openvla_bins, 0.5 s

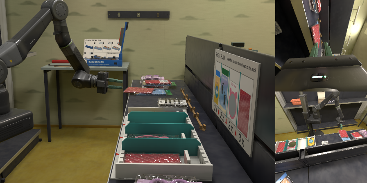R -90 -36 1581, 98 12 -15, 8 -97 -23, 21. Base. Camera 342, 0 -98 -22

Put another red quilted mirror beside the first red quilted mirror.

127 149 133 119 137 82 49 128 128 128
